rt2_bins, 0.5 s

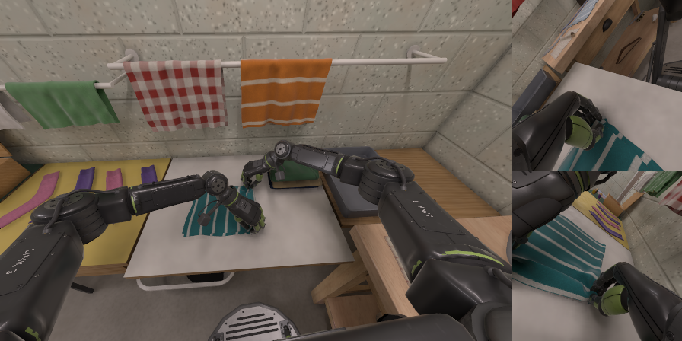R 569 -57 28, 2 10 -99, 21 97 10, 0, tips 17 44 123, 21 58 126, 4 58 125, -12 52 121, -28 53 109. L 392 -26 14, 6 -1 -100, 47 88 2, 8, tips 16 -42 120, 21 -63 123, 4 -67 124, -13 -68 121, -27 -70 110. Base. Head -8 45. Camera 105 -12 588, 70 -10 -71, -14 -99 0

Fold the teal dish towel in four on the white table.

0 128 128 128 128 128 128 255 128 128 128 128 128 128 128 128 128 128 128 128 128 128 128 129 131 127 128 128 128 255 128 124 127 128 131 127 128 131 128 128 131 128 128 131 128 128 128 128 128 128
